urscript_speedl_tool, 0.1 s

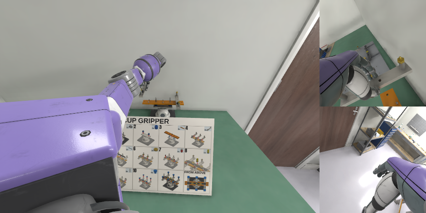R 460 41 -347, 0 100 0, 96 0 29, 96, tips 15 -12 123, 21 106 124, 4 106 125, -13 107 122. L -113 281 687, -1 99 14, 100 2 -3, 21, tips 15 -30 124, 24 -65 125, 6 -65 125, -10 -43 56. Base. Head 63 32. Camera 516, 0 52 85, 100 0 0

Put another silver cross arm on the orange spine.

speedl(in_tool([0.000, 0.000, 0.000, 0.00, 0.00, 0.00]), a=5) # right
rq_move(0) # right
set_thumb([0.000, 0.000, 0.000]) # right
set_index([0.000, 0.000, 0.000]) # right
set_middle([0.000, 0.000, 0.000]) # right
set_ring([0.000, 0.000, 0.000]) # right
speedl(in_tool([-0.001, 0.087, 0.133, 0.00, 0.00, 0.00]), a=5) # left
rq_move(239) # left
set_thumb([0.000, 0.000, 0.000]) # left
set_index([0.000, 0.000, 0.000]) # left
set_middle([0.000, 0.000, 0.000]) # left
set_ring([0.000, 0.000, 0.000]) # left
set_base([0.000, 0.000, 0.00])
set_head([0.00, 0.00])
